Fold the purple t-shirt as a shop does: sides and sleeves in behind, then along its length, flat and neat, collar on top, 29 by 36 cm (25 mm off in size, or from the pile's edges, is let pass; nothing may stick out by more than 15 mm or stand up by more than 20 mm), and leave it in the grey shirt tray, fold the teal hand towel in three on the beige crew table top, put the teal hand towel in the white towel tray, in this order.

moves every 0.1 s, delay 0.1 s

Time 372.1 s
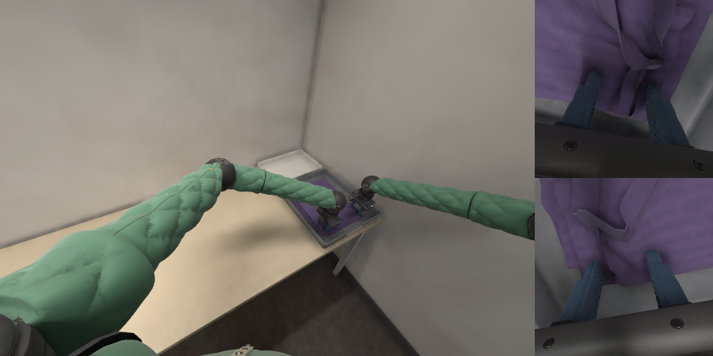C541 R623704408497600507453492588044e666588299 L573704383497600508546509412044e458601365

R499498499500500500492 L499498499500500499490
L499499499500500500490
R499499500 L499499500500500500490
hold
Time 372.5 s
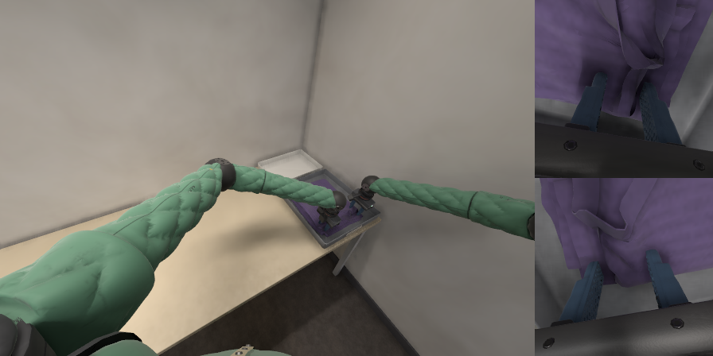C541 R623704408496600507453492588044e666588300 L573704383497600508546509412034e458602365

hold
hold
R499497499500501500490 L498498499500500500493
R499498499500501500490
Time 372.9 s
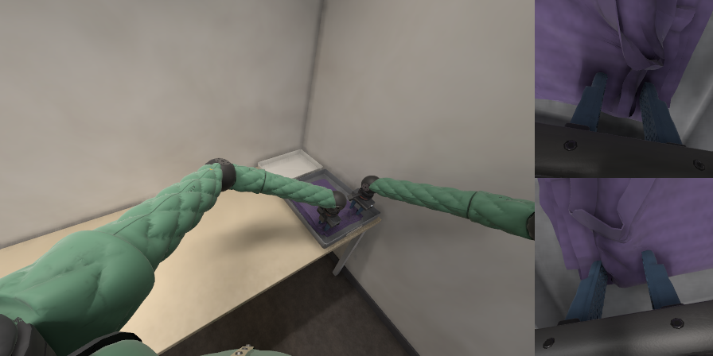C541 R623705409496600507453492588028e666588300 L573704384497600508546508412028e458602365

R498498500500500500493 L498498500500500500492
R498499501 L498499501
R498499501500500500492 L498499502500500500492
R498499501 L498499501
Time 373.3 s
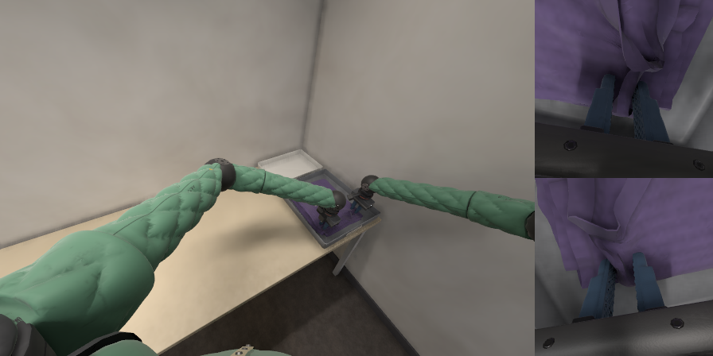C541 R623705409496600507454492588012e666588300 L573704384497600508546508412012e457602366

R498498501 L498499501
hold
hold
R499498499500500499496 L499498499500500500496
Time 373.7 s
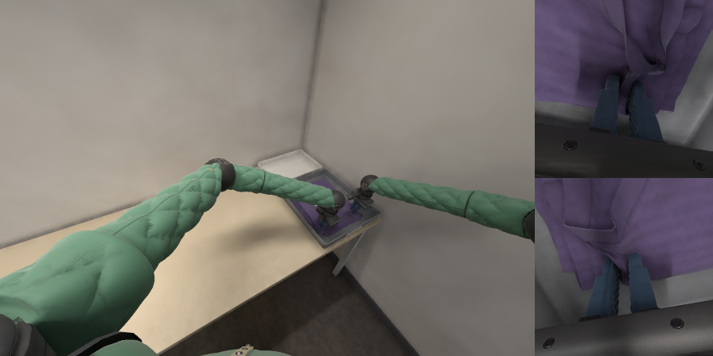C541 R623705410496600507454492588012e665589301 L573705385497600508546508412012e457602365

hold
L499499500
hold
L499499499500500500495
